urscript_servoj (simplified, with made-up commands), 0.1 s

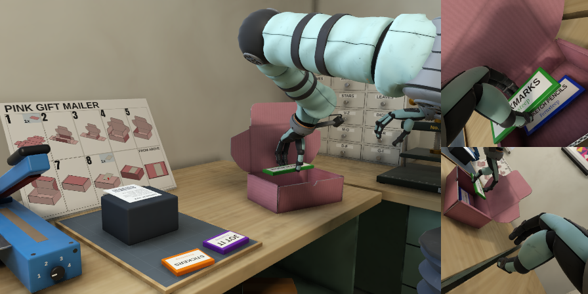R joints 99 94 -107 118 -19 3 103, 525 -250 960, 37 22 -90, 58 70 42, 36, tips 13 15 105, 18 63 106, 4 63 105. L joints 108 42 -102 95 80 -69 110, 586 56 899, 0 1 -100, -100 -1 0, 39, tips 14 -13 104, 17 -64 105, 4 -65 105. Torso joints 206. Base. Camera -162 688 1118, 86 -48 -17, -49 -87 1
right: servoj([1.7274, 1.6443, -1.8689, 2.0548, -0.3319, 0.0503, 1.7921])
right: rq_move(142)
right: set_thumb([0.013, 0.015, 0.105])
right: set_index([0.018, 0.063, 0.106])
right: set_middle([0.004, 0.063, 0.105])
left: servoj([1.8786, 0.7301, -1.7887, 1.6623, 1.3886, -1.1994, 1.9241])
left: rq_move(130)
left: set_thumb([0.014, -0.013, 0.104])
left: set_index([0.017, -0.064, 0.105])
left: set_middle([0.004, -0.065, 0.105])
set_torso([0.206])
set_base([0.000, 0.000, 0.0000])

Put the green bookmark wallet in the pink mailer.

right: servoj([1.7253, 1.6443, -1.8666, 2.0545, -0.3317, 0.0510, 1.7916])
right: set_index([0.018, 0.064, 0.106])
left: servoj([1.8587, 0.6626, -1.7831, 1.6089, 1.3677, -1.1984, 1.9404])
left: rq_move(177)
left: set_thumb([0.015, -0.034, 0.100])
left: set_index([0.017, -0.049, 0.102])
left: set_middle([0.004, -0.058, 0.103])
set_base([0.000, 0.000, 0.0002])
